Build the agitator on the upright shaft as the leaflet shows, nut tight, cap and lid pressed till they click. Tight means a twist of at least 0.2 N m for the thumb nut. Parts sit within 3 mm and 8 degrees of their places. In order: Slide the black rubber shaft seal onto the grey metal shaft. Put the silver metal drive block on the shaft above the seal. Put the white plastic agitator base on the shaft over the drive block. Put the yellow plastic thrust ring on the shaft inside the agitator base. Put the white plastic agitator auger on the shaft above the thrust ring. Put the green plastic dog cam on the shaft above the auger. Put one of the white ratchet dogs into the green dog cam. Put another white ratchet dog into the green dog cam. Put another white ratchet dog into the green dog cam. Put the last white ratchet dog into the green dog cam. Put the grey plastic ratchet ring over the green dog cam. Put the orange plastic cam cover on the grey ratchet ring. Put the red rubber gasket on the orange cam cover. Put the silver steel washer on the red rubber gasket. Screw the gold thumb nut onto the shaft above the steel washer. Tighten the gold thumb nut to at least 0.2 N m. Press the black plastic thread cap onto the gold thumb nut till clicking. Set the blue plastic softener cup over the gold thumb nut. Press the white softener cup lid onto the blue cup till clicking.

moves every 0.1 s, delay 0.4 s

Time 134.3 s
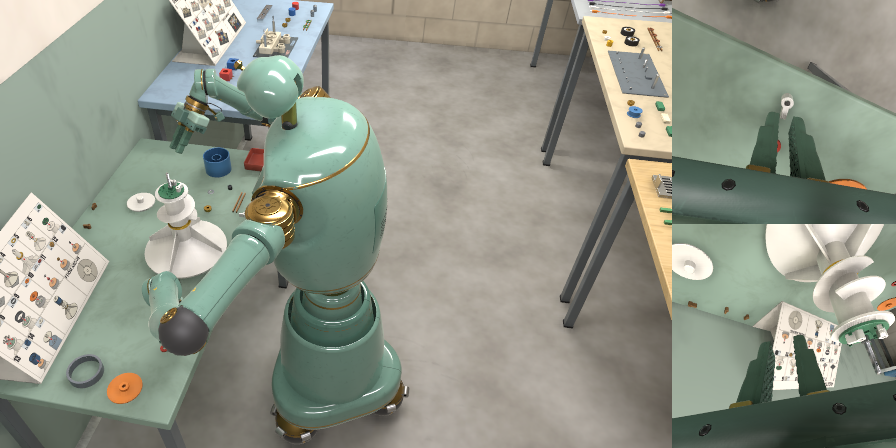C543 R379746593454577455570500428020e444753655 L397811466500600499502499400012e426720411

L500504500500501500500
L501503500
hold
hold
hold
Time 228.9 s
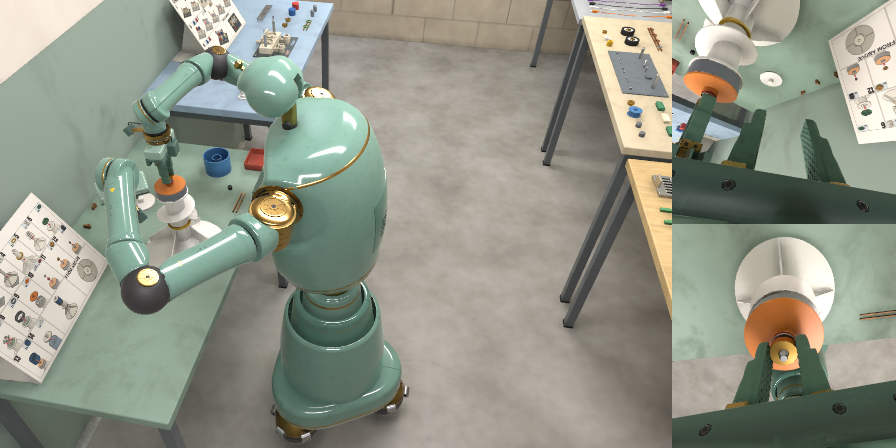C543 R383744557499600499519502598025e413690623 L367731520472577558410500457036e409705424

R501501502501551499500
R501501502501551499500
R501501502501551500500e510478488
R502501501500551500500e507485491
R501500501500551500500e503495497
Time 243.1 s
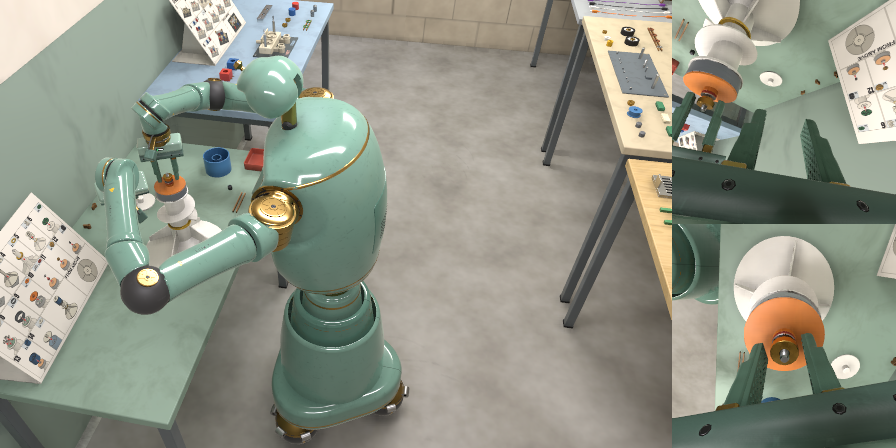C543 R382745557501600500403501475035e408715620 L367731520472577558410500457036e409705424

hold
R501500500500501500500
R502500500500507500500
R502501500500516500500
R502501500500530500500
R502501500500544500500
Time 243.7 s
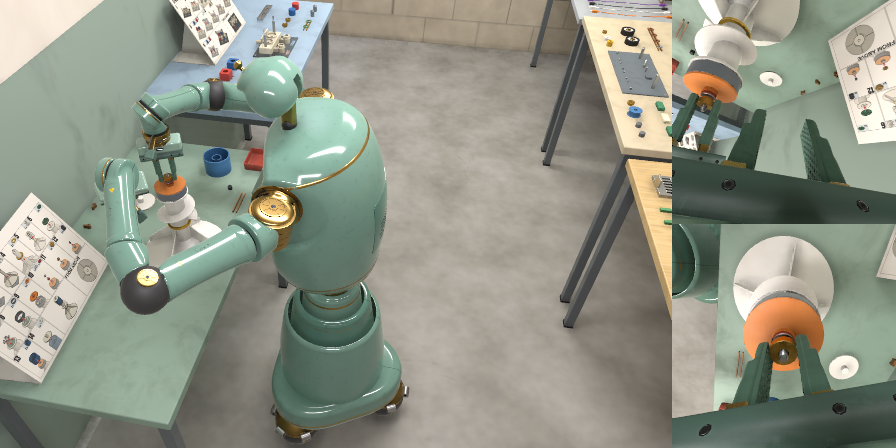C543 R382745557501600500403501475025e408715619 L367731520472577558410500457036e409705424

R501501500500550500500
R501501500500551500500
R501500500500551500500
R501500500500551500500
R500500500500551499500
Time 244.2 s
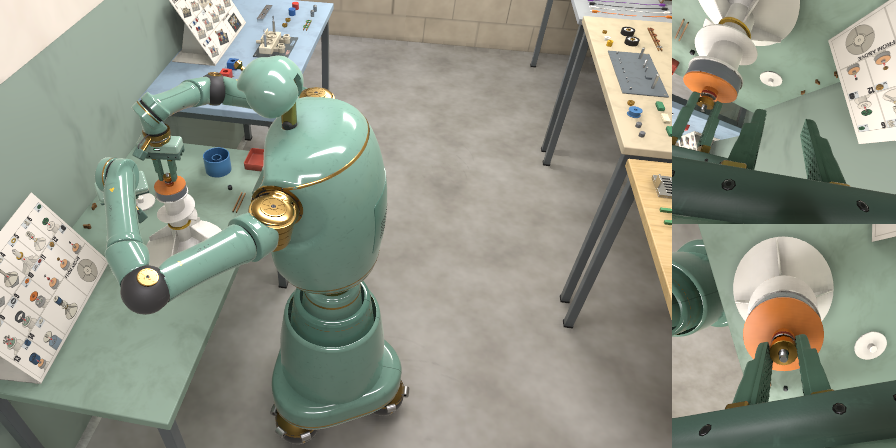C543 R382745557500600499404501528025e409708622 L367731520472577558410500457036e409705424

R500500500500551499500
R500500500500551500500
R500500500500551500500
R500500500500551500500
R500500500501550500500
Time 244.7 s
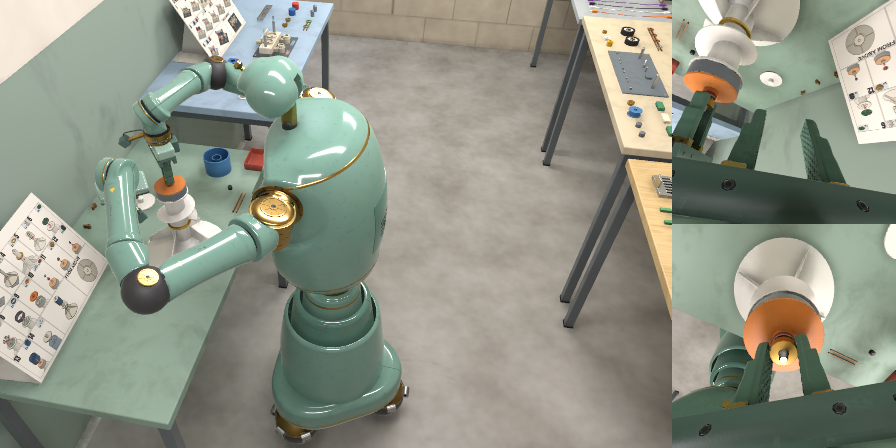C543 R383745557500600499470501595025e412696623 L367731520472577558410500457036e409705424

R500500501501550500500
R500500501500551500500
R500500501500551500500
R501500501500550500500
R501500502501550500500
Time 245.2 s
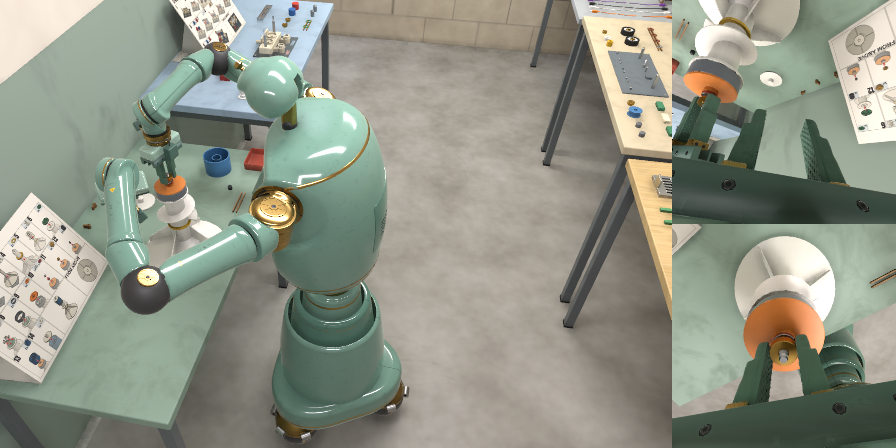C543 R383745556499600499562501578025e415685621 L367731520472577558410500457036e409705424

R501500502501550499500e510477488
R501500502500550499500e508482489
R501500502501551500500e504493495
R502500502501551500500e500500500
R502500501500550500500e501499499
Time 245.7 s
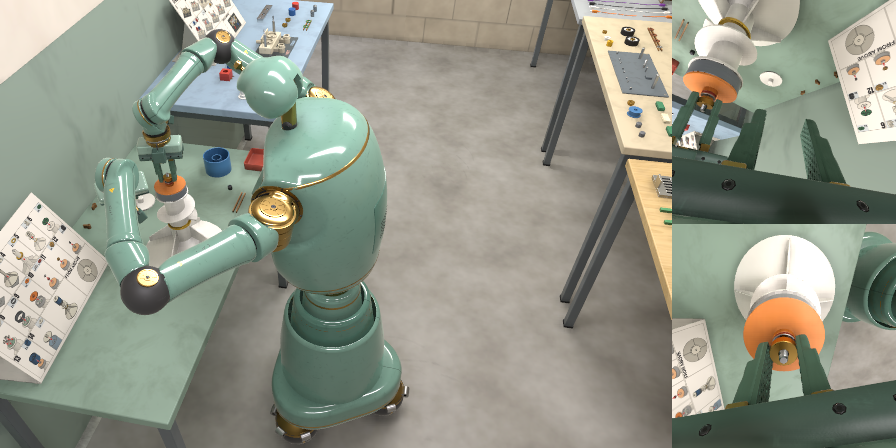C543 R382745556499600500600501502025e419676618 L367731520472577558410500457036e409705424

R502500501500550500500e501499499
R502500501500550499500e499501500
R502500501500550499500e499502501
R502500501500550499500e500501500
R502500501500550499500e500499500
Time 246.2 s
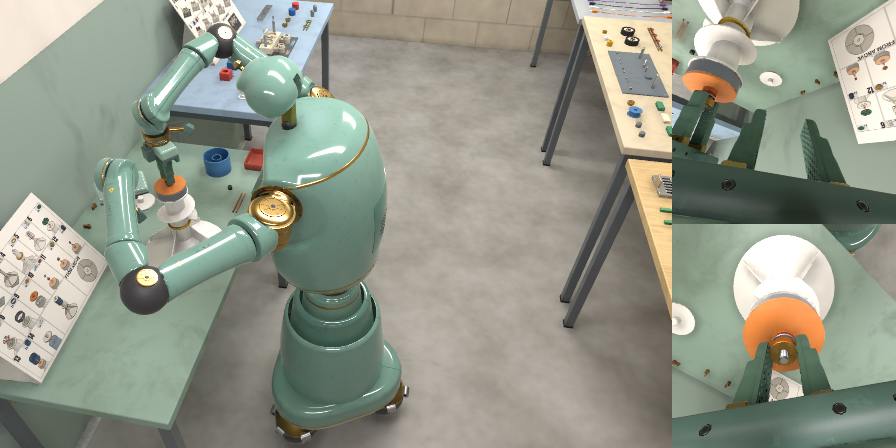C543 R382745556499600501549501413025e421671615 L367731520472577558410500457036e409705424

R502500501500549500500e499500501
R502500501500538500500e501499500
R502499501500526500500e501499500
R502499501500514500500e500501501
hold
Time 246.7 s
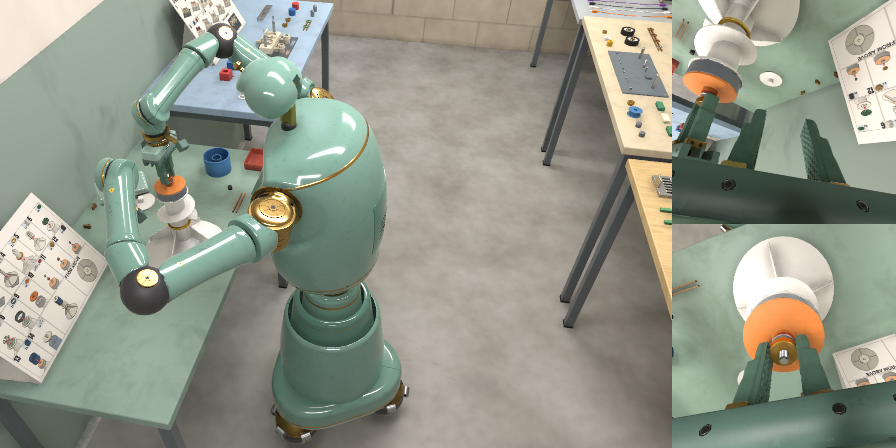C543 R382745557501600500456501410025e421671615 L367731520472577558410500457036e409705424

hold
hold
R502499501500499500515
R502500501500499500510
hold
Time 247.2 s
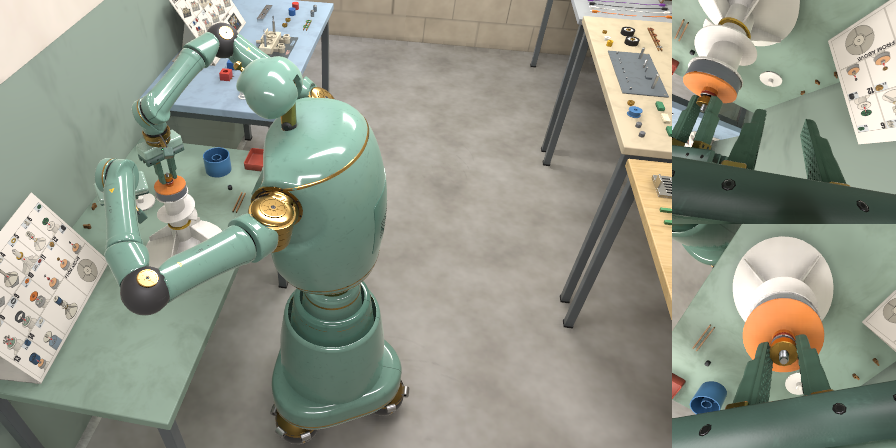C543 R382745557501600500428500430025e421671615 L367731520472577558410500457036e409705424

hold
R500499499500498500500
R500499499500494500500
R501499500500486500500
R501500501500471500500
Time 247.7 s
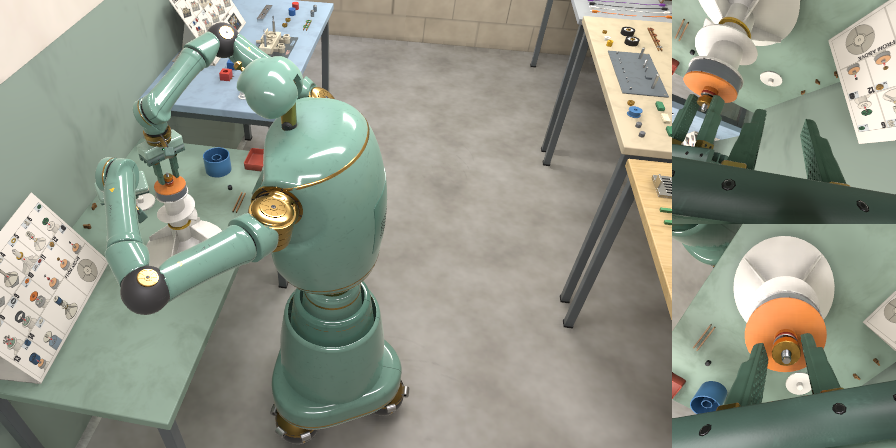C543 R382745557501600500429500430035e421671615 L367731520472577558410500457036e409705424

R500500500500457500500
R500500500500450500500
R500499500500449500500
R501499500500449500500
R501500500500449500500
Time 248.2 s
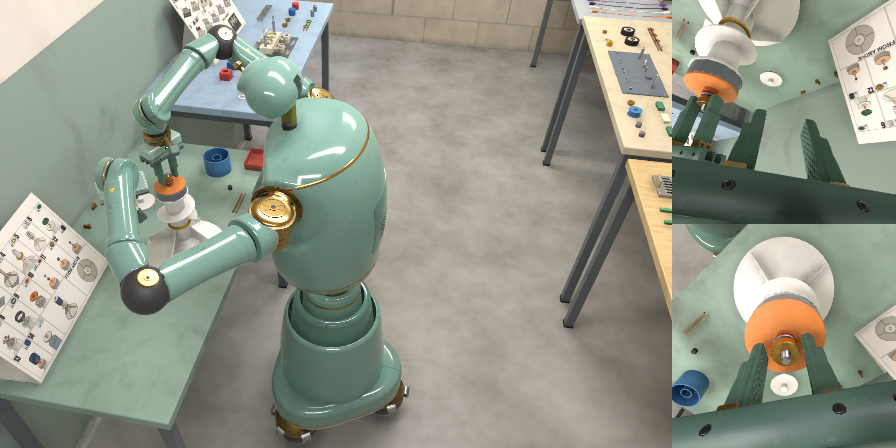C543 R382745557501600500456500410035e419676618 L367731520472577558410500457036e409705424

R501500500501450501500
R501500500500450501500
R501500500500450500500
R501500500500449500500
R500499500500449500500
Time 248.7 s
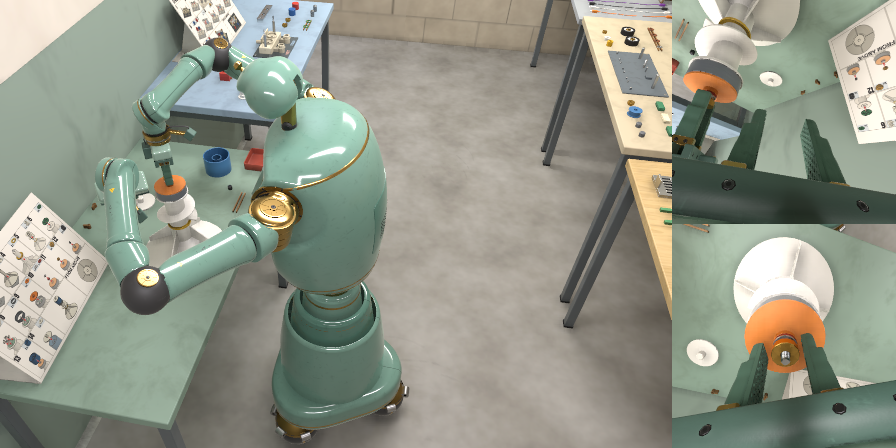C543 R382745557500600501550500414035e414688622 L367731520472577558410500457036e409705424

R500499500501450500500
R501500499501450500500
R501500499500449500500
R500500500500449500500e496524497
R501500500500450501500e496524496
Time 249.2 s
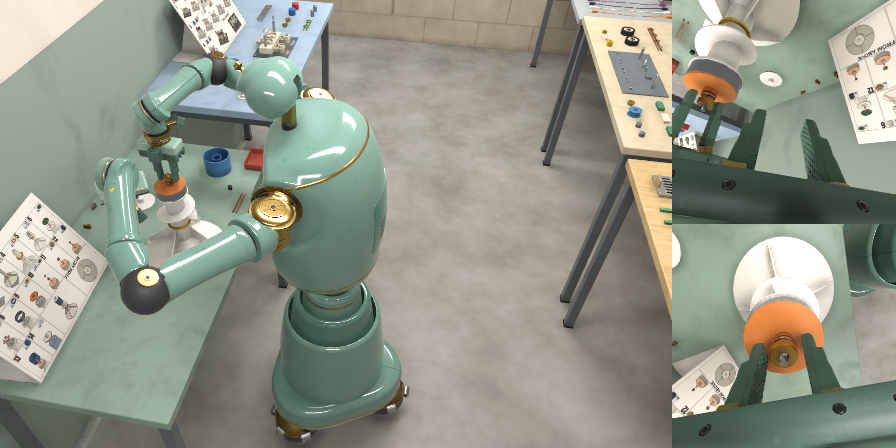C543 R382745557499600500599501484035e411697623 L367731520472577558410500457036e409705424

R501500499500450501500e497521495
R500500500500450500500e498513496
R500500500500450500500e500503499
R501500500500449500500e500499500
R501499500500449501500e500499501
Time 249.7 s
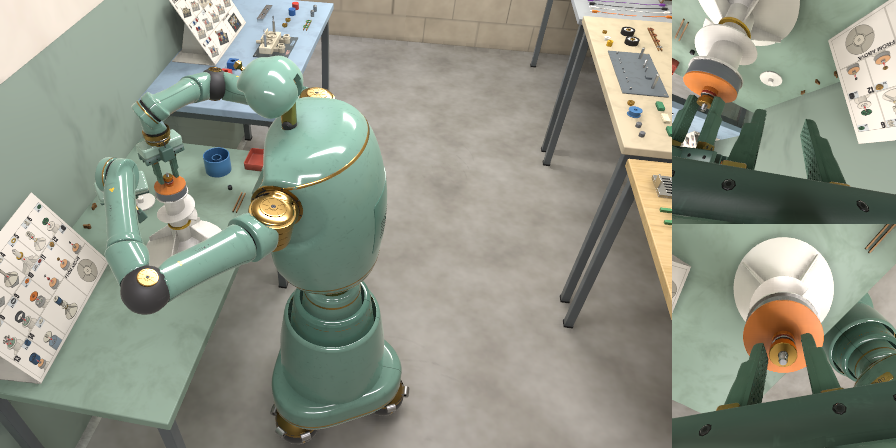C543 R383745557499600499561501579035e409711621 L367731520472577558410500457036e409705424

R501500500500449500500e500501500
R500499501500450500500e500501500
R501499500500450500500e500500500
R501500500500449500500e500499500
R500500500500449500500e500499501
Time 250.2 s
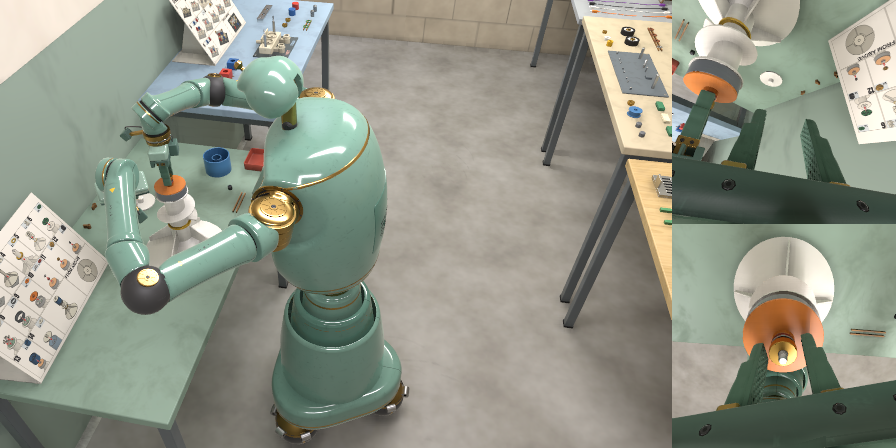C543 R383745557500600499478501598035e409712621 L367731520472577558410500457036e409705424

R500499500500449500500e500504500
R501499500500451500500
R501500500500461500500
R501501500500474500500
R500500500500487500500
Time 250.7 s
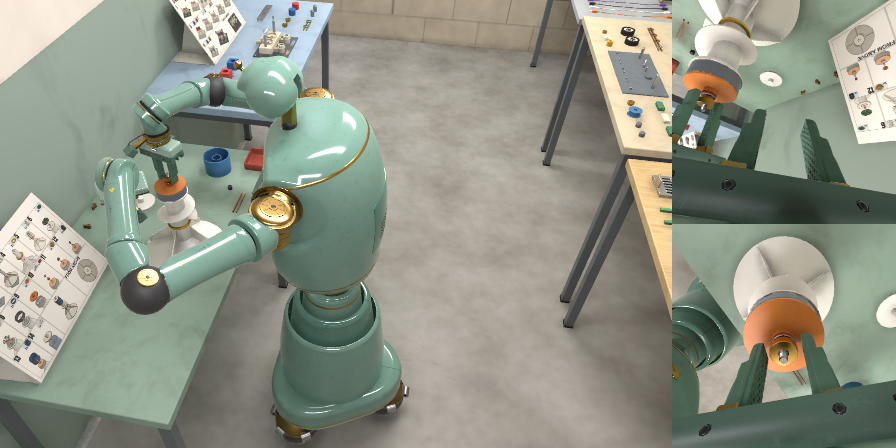C543 R382745557501600499404501527035e408713620 L367731520472577558410500457036e409705424

hold
R501499500
hold
hold
hold
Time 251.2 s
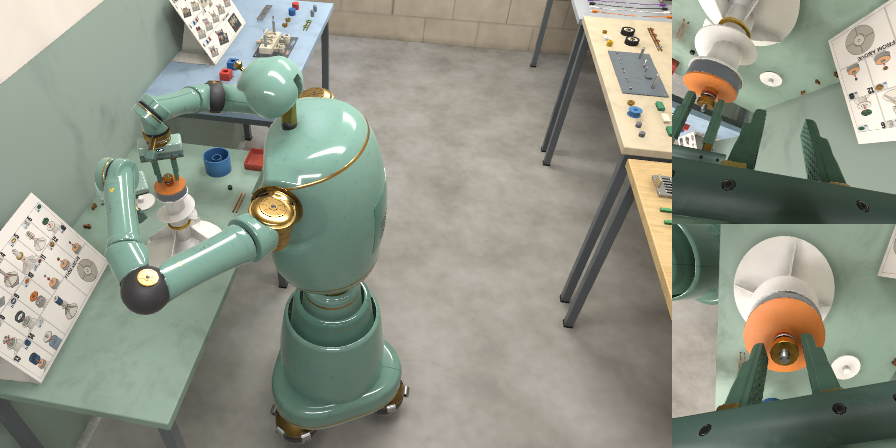C543 R382745557501600500403501475035e408717619 L367731520472577558410500457036e409705424

R501499500500500500465
hold
hold
hold
R501500500500503500500
R501500499500510500500
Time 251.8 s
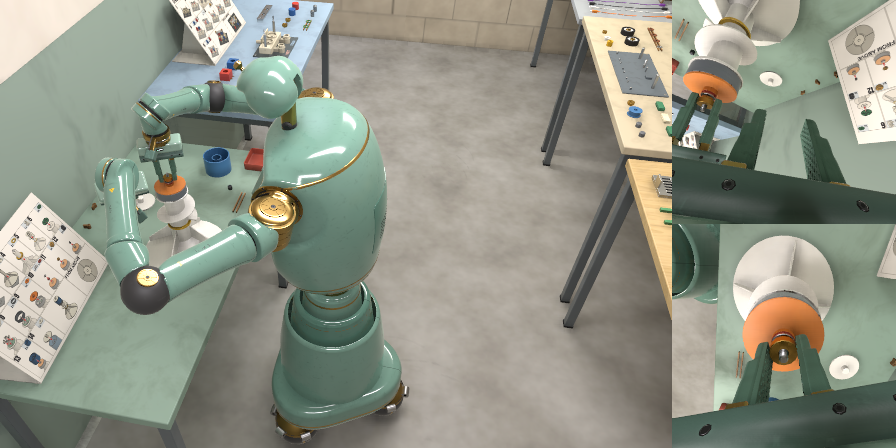C543 R382745557501600500403501475025e408717619 L367731520472577558410500457036e409705424

R501500499500523500500
R501500499500538500500
R501500499500547500500
R501500499500550500500
R500500499500551500500e503483504
R500500499500551500500
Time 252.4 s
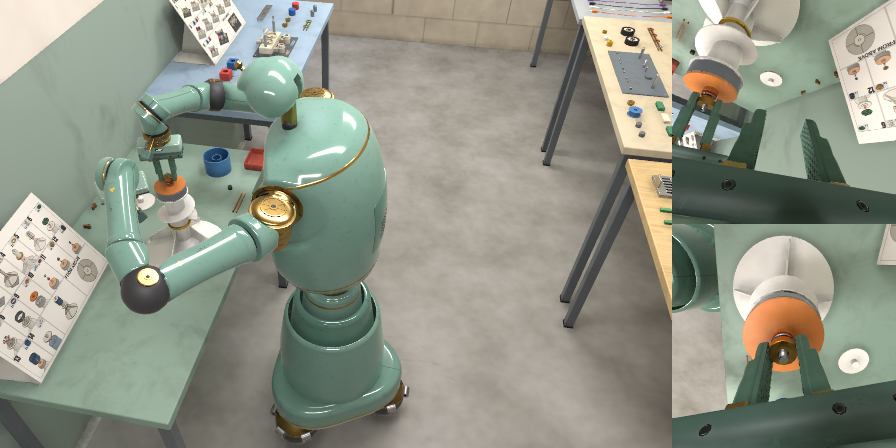C543 R382745557501600500400501501025e409713620 L367731520472577558410500457036e409705424

R500500500500550500500
R500500500500550500500
R500500501500550500500
R500500501500551500500
R500500501501551500500
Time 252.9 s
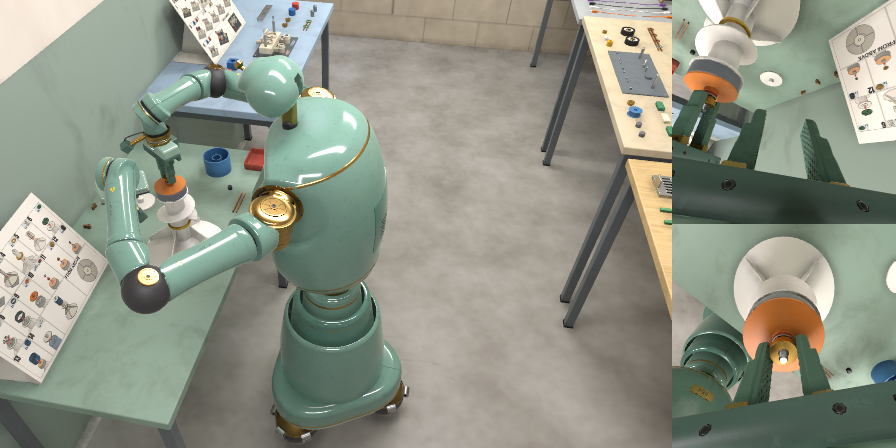C543 R383745557500600499436501577025e410704622 L367731520472577558410500457036e409705424

R500500501501550500500
R500500501501550500500
R500500502500551499500
R500500502500550499500
R501499502501550500500
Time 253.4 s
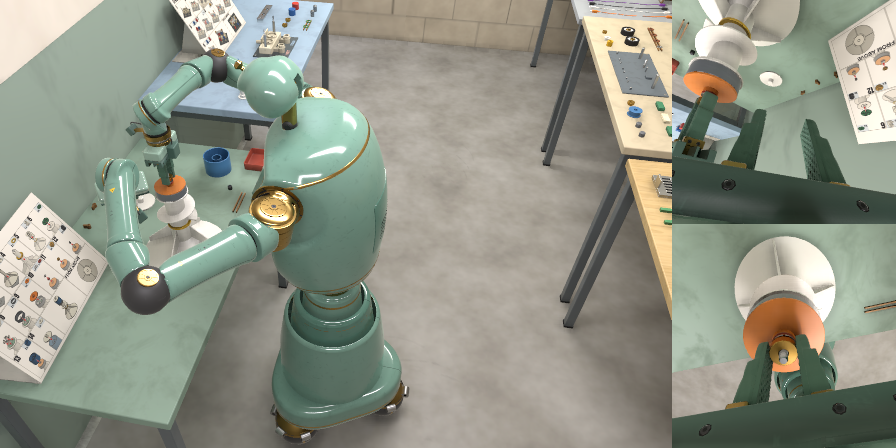C543 R383745557499600499528502596025e413693623 L367731520472577558410500457036e409705424

R501499503501551500500
R501499503501551499500e510476490
R501499503501550499500e511476487
R501499503501550500500e509482490
R502499503501550500500e505489493
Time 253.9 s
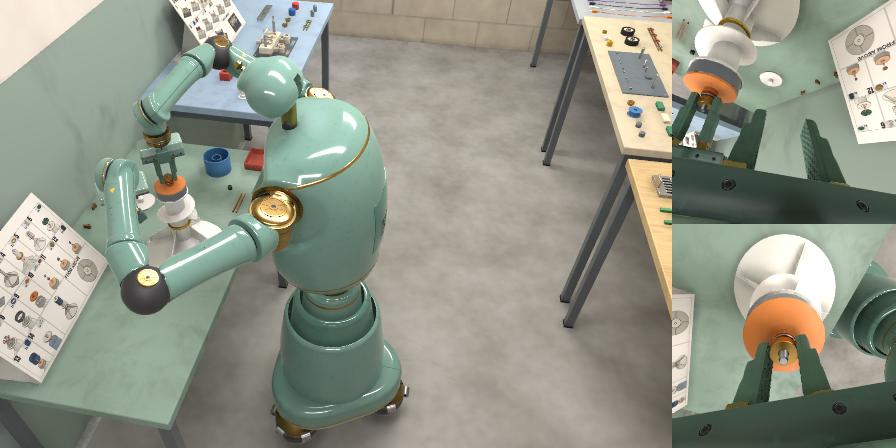C543 R382745556499600499598501521025e417679620 L367731520472577558410500457036e409705424

R502499503501550499500e502495497
R502499502501550499500e500499499
R502499502501551499500e500500500
R502499502500551500500e501499500
R503498502500550500500e501499501
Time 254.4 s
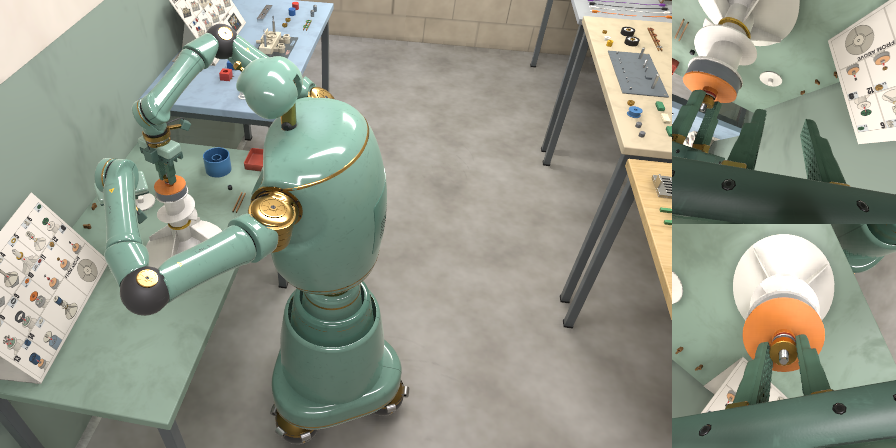C543 R382745556499600500573501431024e421671615 L367731520472577558410500457036e409705424

R503498502500550499500e500501501
R503498501500550499500e499502501
R503498501500543500500e501499499
R503498501500532500500e500499500
R502498501500520500500e499502502
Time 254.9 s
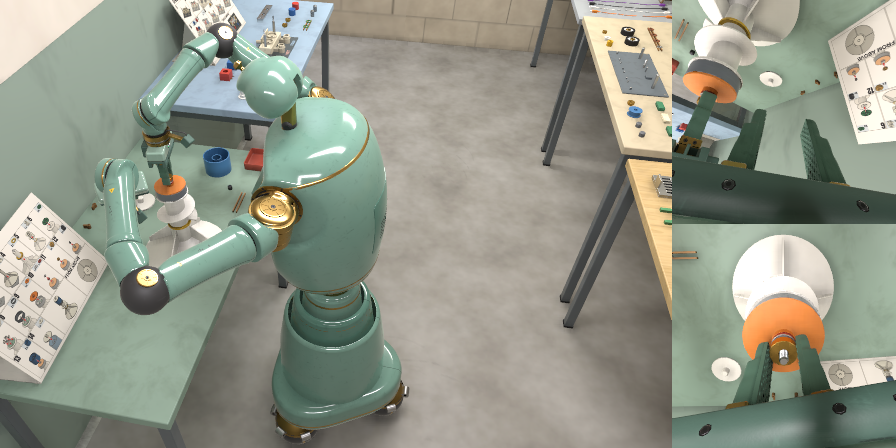C543 R381745556500600500483500401024e421671615 L367731520472577558410500457036e409705424

hold
hold
hold
hold
R502499500500499499514
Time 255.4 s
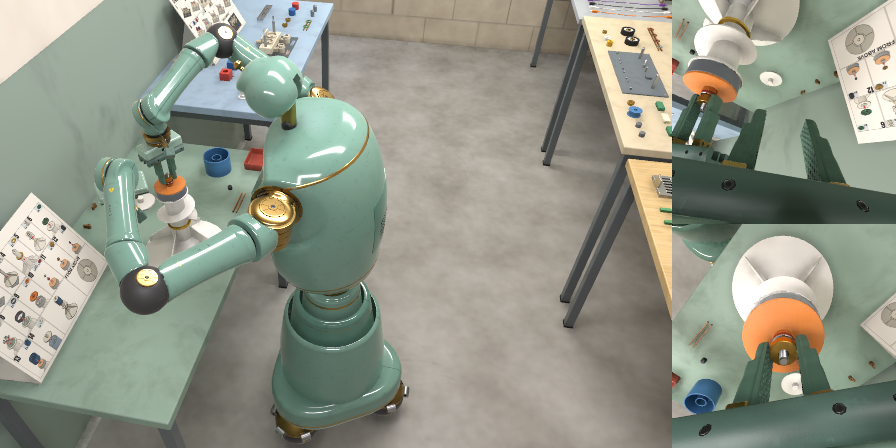C543 R381745557500600500429500429024e421672615 L367731520472577558410500457036e409705424

R502499500500499499511
hold
hold
R501499500500497500500
R501499500500491500500
R501500500500479500500
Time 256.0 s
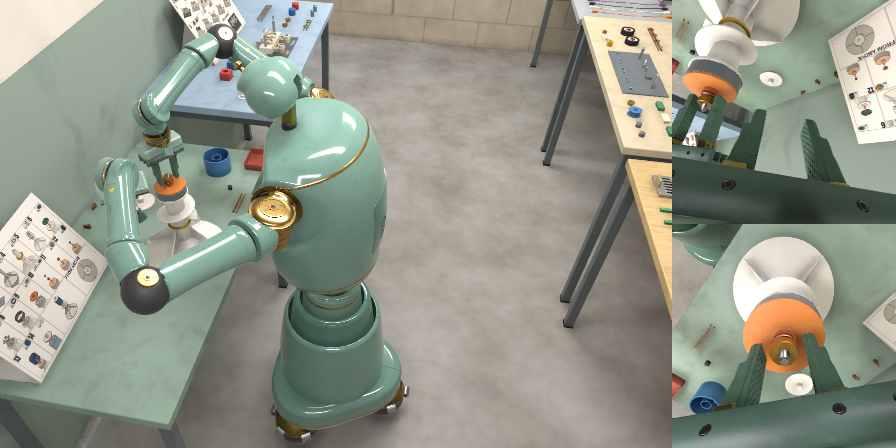C543 R382745557501600500429501430035e421672615 L367731520472577558410500457036e409705424

R500500500500463500500
R500500501500452501500
R501500501500449501500
R501500500500450500500
R500500499500450500500
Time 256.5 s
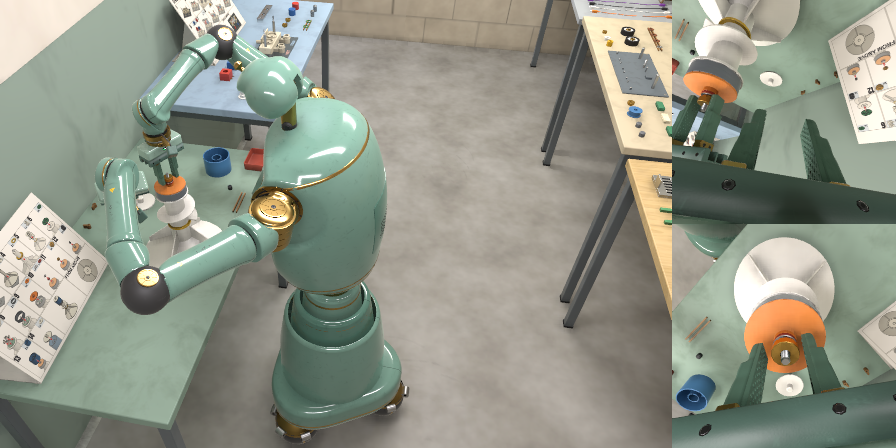C543 R382745557501600500448501415035e419676618 L367731520472577558410500457036e409705424

R500499500501449500500
R501499500501449500500
R501500500500449500500
R500500500500449500500
R500500500500450500500
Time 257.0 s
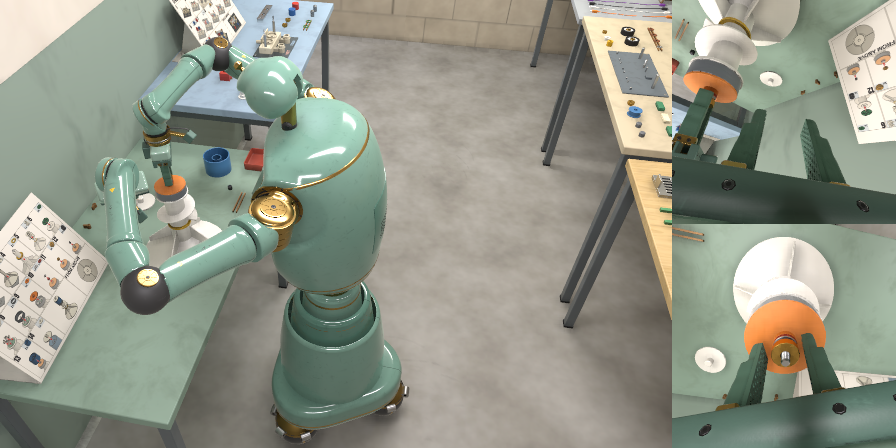C543 R382745556500600501541500409035e414687622 L367731520472577558410500457036e409705424

R501500500500450500500
R501500500500449500500
R501500500500449501500
R501500500500450501500e496524497
R500500500500450500500e496524495
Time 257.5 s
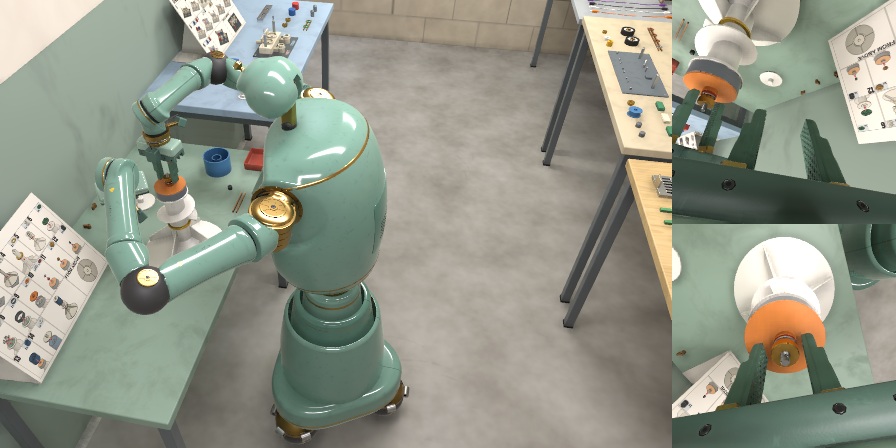C543 R382745557500600501597500474035e412697623 L367731520472577558410500457036e409705424

R500500500500450500500e497521494
R501500500500450500500e498513496
R501500499500449501500e499504498
R501499499500449501500e499502499
R501499500500449501500e499501499
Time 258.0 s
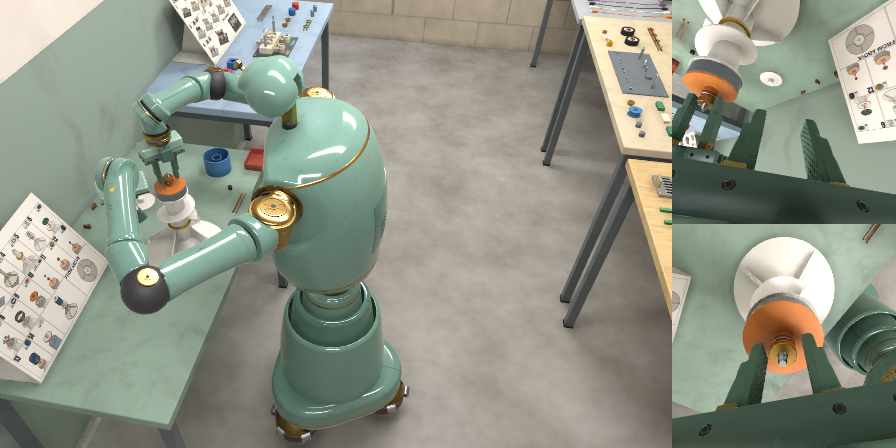C543 R383745557499600499569501572035e409711621 L367731520472577558410500457036e409705424

R500500500500450500500e500500499
R500500500500450500500e500499499
R501500500500449500500e500499500
R501499500500449500500e500499500
R500499500500450501500e500501500
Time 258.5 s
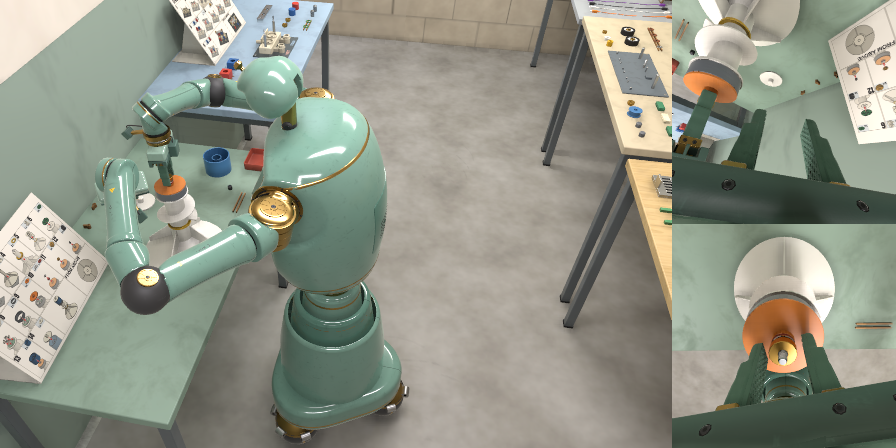C543 R383745557499600499487501599035e409713621 L367731520472577558410500457036e409705424

R501499500500449501500e500503500
R501500500500449500500e499509497
R500500500500456500500
R500500500500467500500
R501500500500480500500
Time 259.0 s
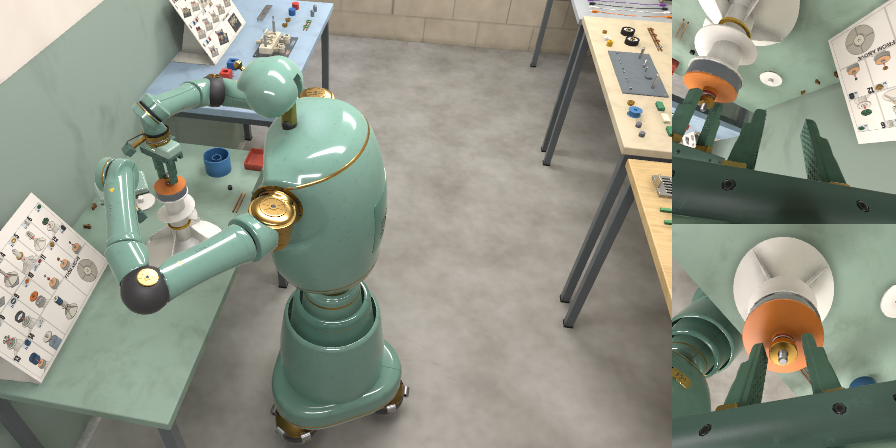C543 R382745557500600499407501537035e409713620 L367731520472577558410500457036e409705424

hold
R501499500500499500500
hold
hold
R501500500500500500465
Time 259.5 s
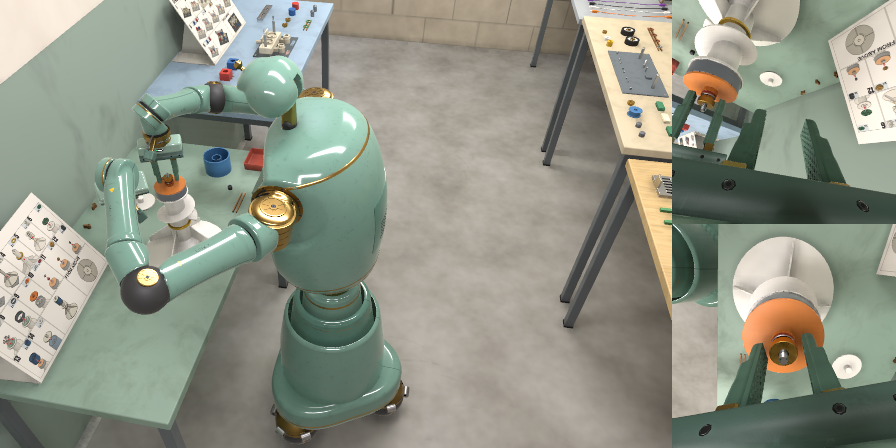C543 R382745557501600499403501476035e408718619 L367731520472577558410500457036e409705424

hold
hold
hold
R501500500500504500500
R501500500500511500500
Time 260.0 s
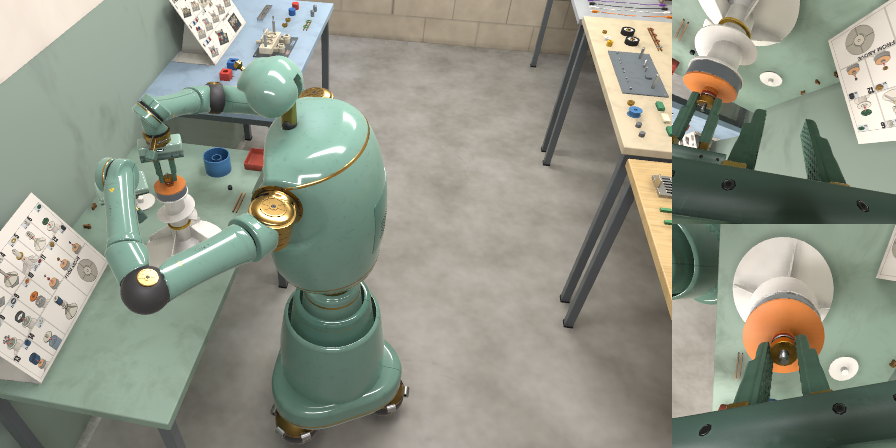C543 R382745557501600499403501474024e408718619 L367731520472577558410500457036e409705424

R501500500500522500500
R501500500500537500500
R501500500500546500500
R501500500500549500500e502482505
R501500500500550499500e502482504
R501500500500550499500e503480504
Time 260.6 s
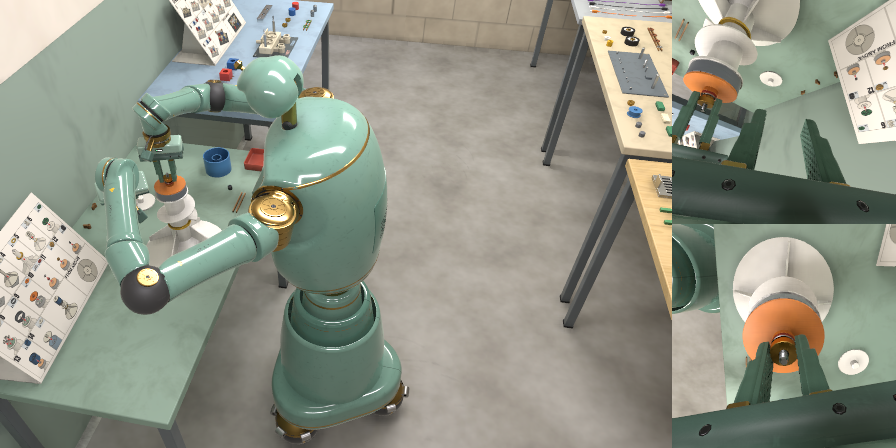C543 R382745557501600499400501492023e408716620 L367731520472577558410500457036e409705424

R501500501500549499500e504479503
R501500501500548499500e504480502
R501500501500549500500
R501500501500549500500
R501500501500549499500
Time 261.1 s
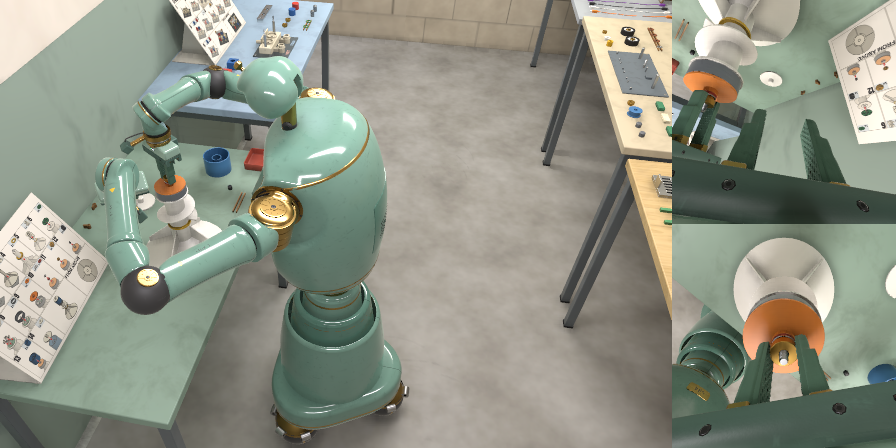C543 R382745557500600499441501581023e410703623 L367731520472577558410500457036e409705424

R501500501500549499500
R501500501501549500500
R501500501501549500500
R501500502500549499500
R501500501500549499500
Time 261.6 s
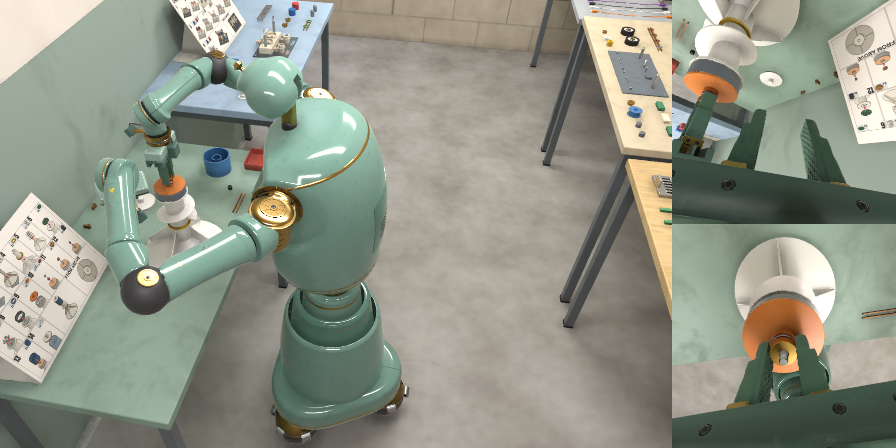C543 R383745557499600499530502595023e413692623 L367731520472577558410500457036e409705424

R501500502501543499500
R501500502501533500500
R501500502501521500500
hold
R501500502500502500500
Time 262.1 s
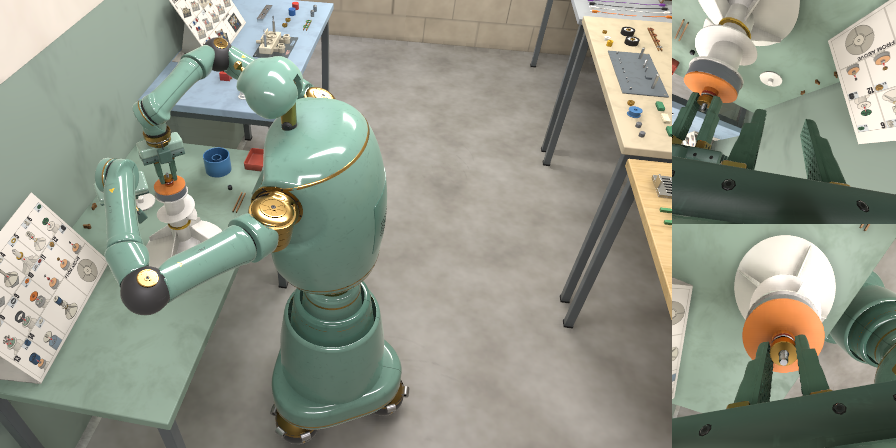C543 R383746556499600499594501533023e416682620 L367731520472577558410500457036e409705424

hold
hold
R501500502500505500500
R501500502500512500500
R501500502500518500500
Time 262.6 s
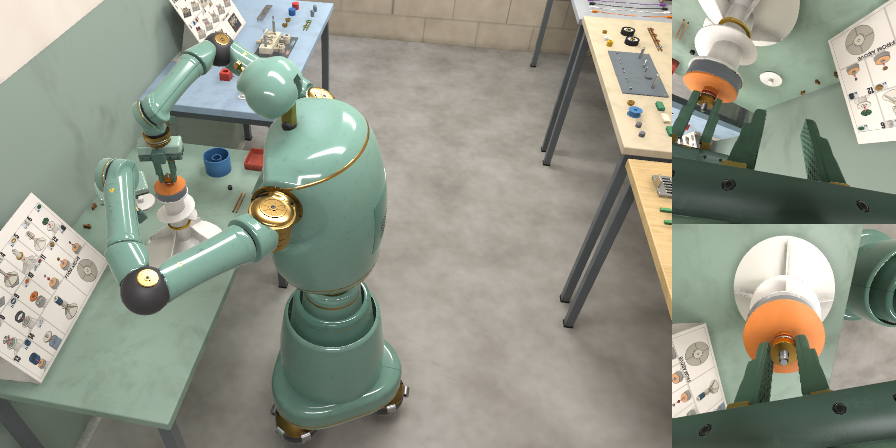C543 R382746556499600500600501508023e417680619 L367731520472577558410500457036e409705424

R501499501500523500500e505487494
R501500502501526500500e506486493
R501500502501526500500e506488493
R501499502500524500500
R501499502500521500500
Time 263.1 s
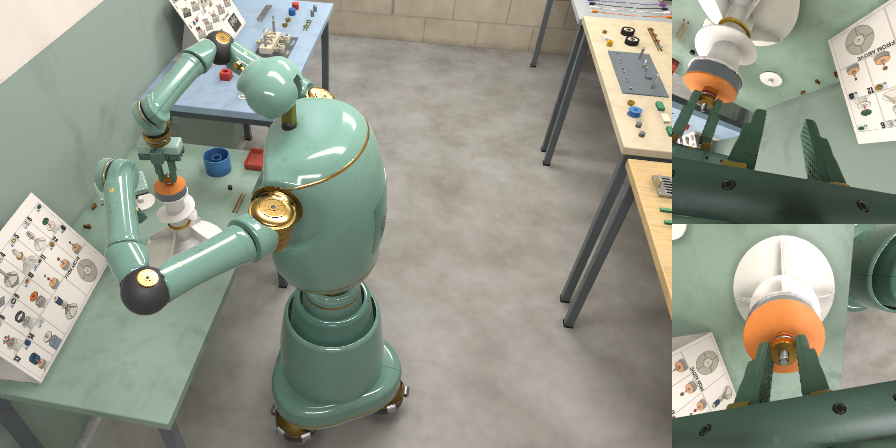C543 R382746556499600500599501486023e419676618 L367731520472577558410500457036e409705424

R501499502501513500500
hold
hold
R501499502500507500500e500501501
R501500502500516500500e499502501
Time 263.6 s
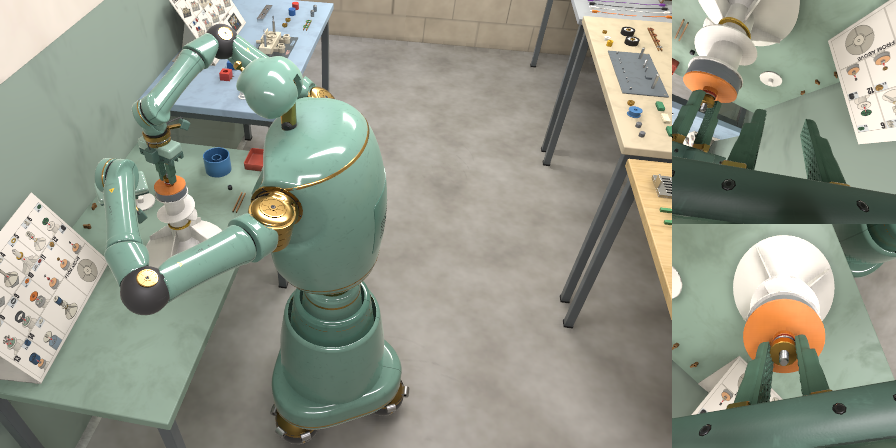C543 R382746556499600500584501446023e421671615 L367731520472577558410500457036e409705424

R501500501500526500500e498502501
R501500501500534500500e499500499
R501500501500537500500e500500499
R501500501500538500500e499502501
R501500501500539500500e500500500
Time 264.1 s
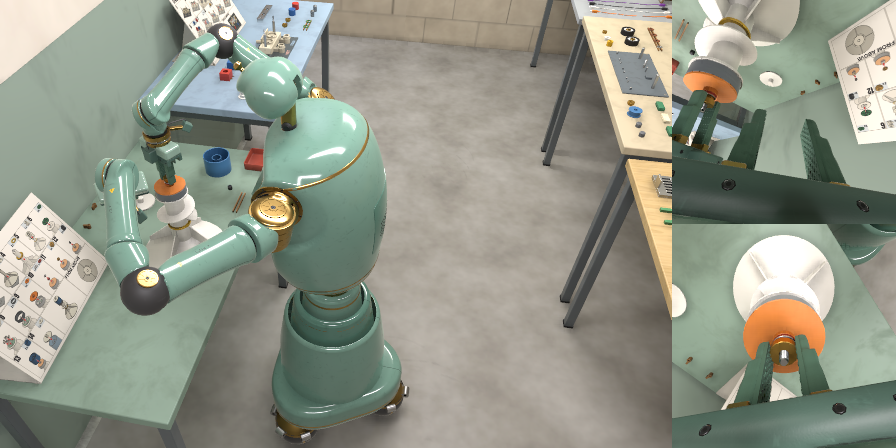C543 R382746556500600500572501431023e421672615 L367731520472577558410500457036e409705424

R501500501500539500500e501498499
R501500501500539499500e500500500
R501500501500538499500e499502501
R501499501500536500500e500500500
R501499501500532500500e501498500
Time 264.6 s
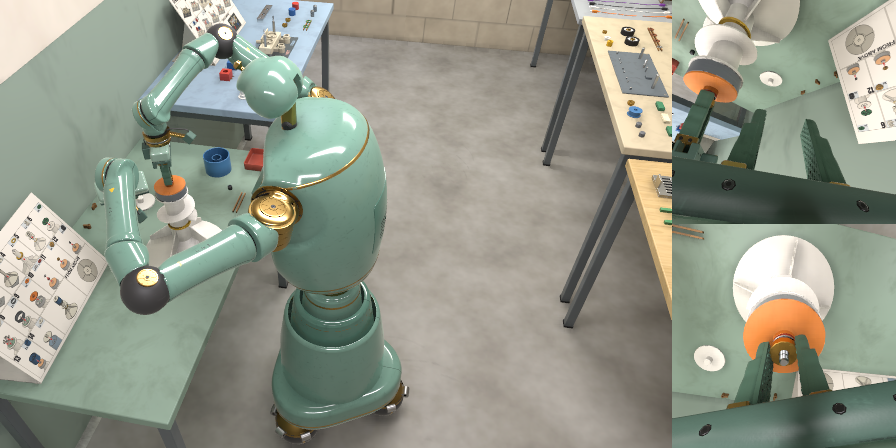C543 R382746556500600501516501401023e421672615 L367731520472577558410500457036e409705424

R501499501500520500500e501499500
hold
hold
hold
R501499501500506500500e499502502
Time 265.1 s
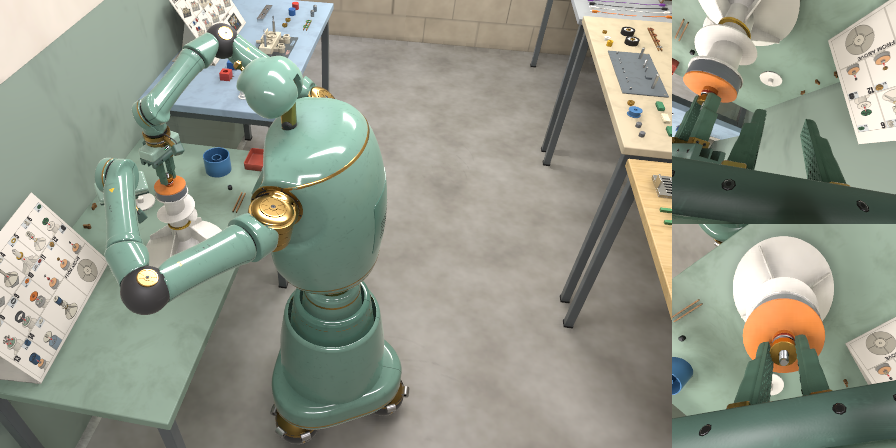C543 R382746557501600500450501414023e421671615 L367731520472577558410500457036e409705424

R501499501500513500500e498503502
R501499501500520500500e501498499
R501499501500526500500
R501499501500528500500
R501499501500528500500
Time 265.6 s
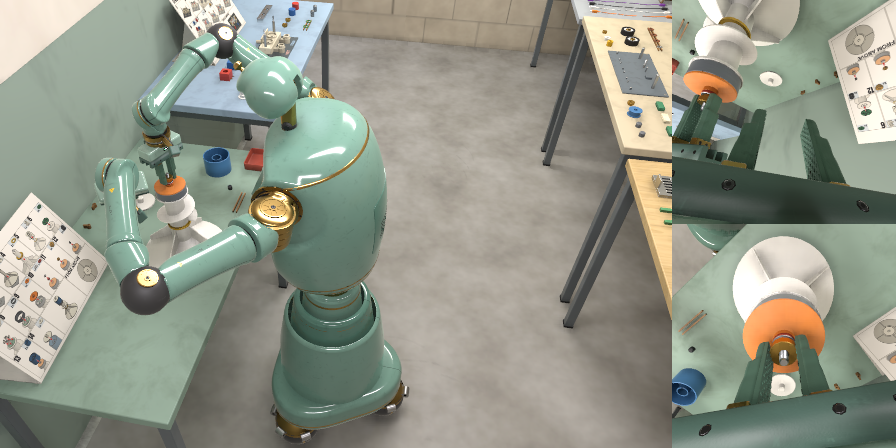C543 R382746557501600500439501421023e421672615 L367731520472577558410500457036e409705424

R501499501501524500500
R501499500500519500500
R501499500500511500500
hold
hold
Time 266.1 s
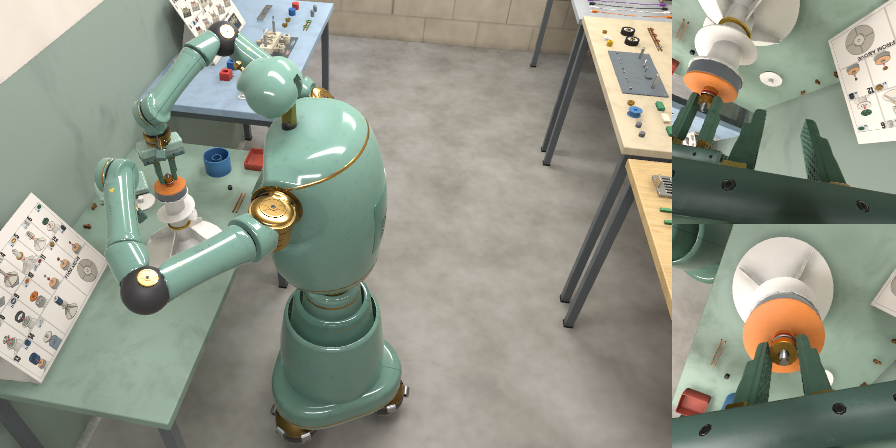C543 R382746557501600499412500453026e423668613 L367731520472577558410500457036e409705424

hold
hold
hold
R502498500
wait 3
R502498500500504500500
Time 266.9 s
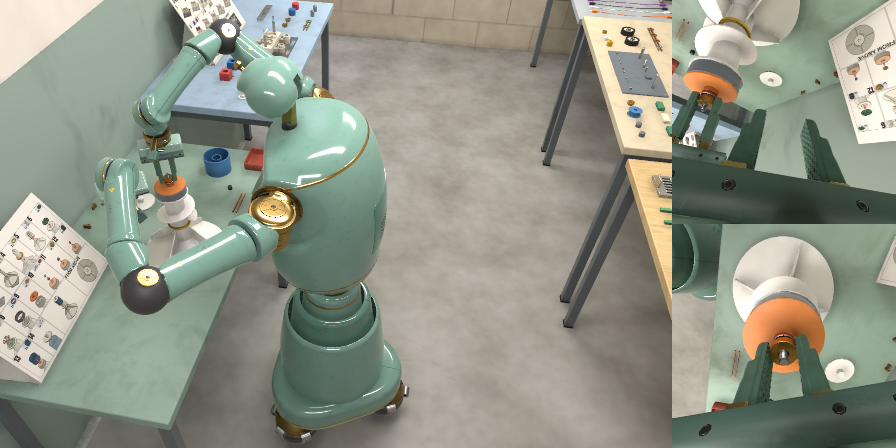C543 R382746557501600500405501470024e424666611 L367731520472577558410500457036e409705424

R502498500500508500500
R501498500500509500500
R501498501500509500500
R501498501500508500500
R501498501500506500500
R501499500500504500500
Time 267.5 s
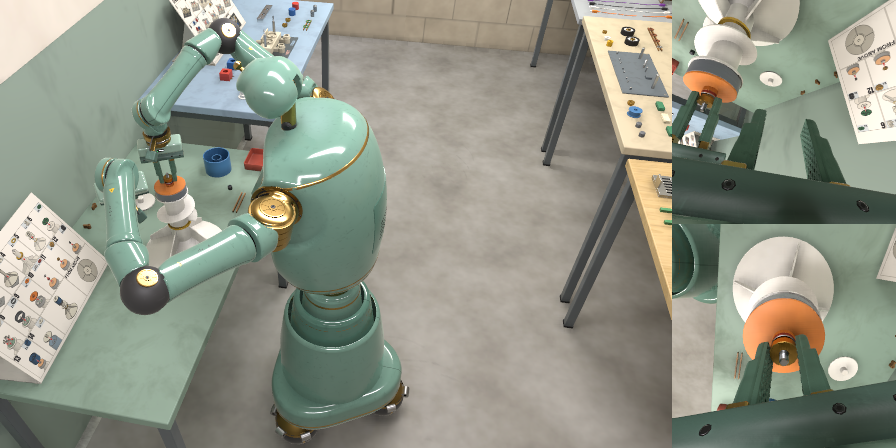C543 R382746557501600500403501477024e424666610 L367731520472577558410500457036e409705424

hold
hold
hold
hold
hold
